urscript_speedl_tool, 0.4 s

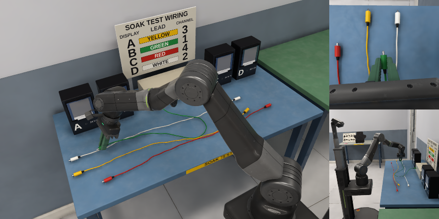R -295 826 762, -36 90 -22, -53 0 85, 12. Base. Camera 881, -3 65 76, 100 5 0

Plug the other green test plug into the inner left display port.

speedl(in_tool([-0.007, 0.008, -0.020, -0.04, -0.01, 0.10]), a=5)
rq_move(255)
set_base([0.000, 0.000, 0.000])
